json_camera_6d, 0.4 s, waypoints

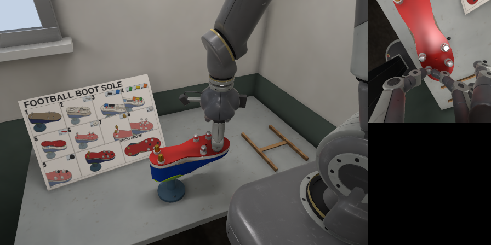R 94 53 709, 2 81 59, 12 -59 80, 8, tips 0 -19 175, 30 109 169, 0 13 177, -30 112 168. Base. Camera 656, -2 -81 -59
{"arm": {"position": [0.094, 0.053, 0.709], "rotation": [-0.992, -0.054, 0.112, 0.122, -0.590, 0.798], "gripper": 0.008, "thumb": [0.000, -0.019, 0.175], "index": [0.030, 0.109, 0.169], "middle": [0.000, 0.013, 0.177], "ring": [-0.030, 0.112, 0.168]}, "base": [0.000, 0.000, 0.000]}

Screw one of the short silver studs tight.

{"arm": {"position": [0.094, 0.054, 0.708], "rotation": [-0.586, -0.467, 0.662, 0.810, -0.360, 0.463], "gripper": 0.000, "thumb": [0.000, -0.016, 0.174], "index": [0.030, 0.110, 0.168], "middle": [0.000, 0.007, 0.175], "ring": [-0.030, 0.116, 0.164]}, "base": [0.000, 0.000, 0.000]}
